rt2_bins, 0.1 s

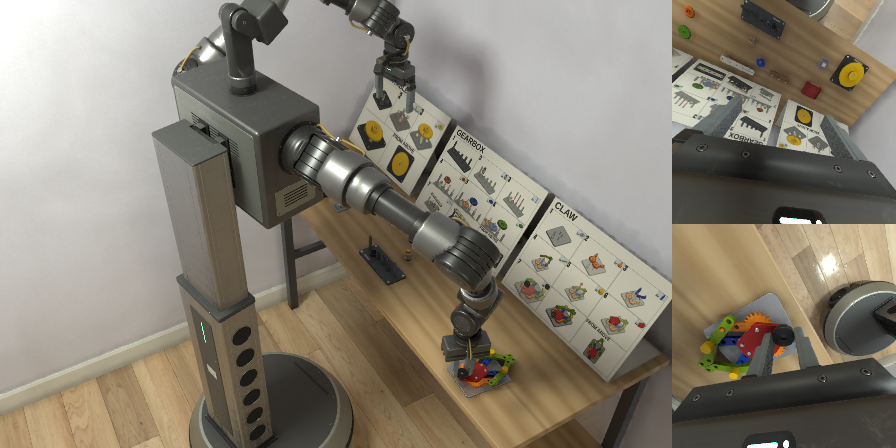R 227 -583 44, 0 1 -100, -85 53 0, 29. L 538 -10 461, 0 0 -100, 0 100 0, 110. Base. Camera -716 -1220 1449, 50 59 -64, 75 -66 -2

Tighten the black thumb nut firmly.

0 128 128 128 128 129 85 254 128 128 128 128 128 128 0 128 128 128
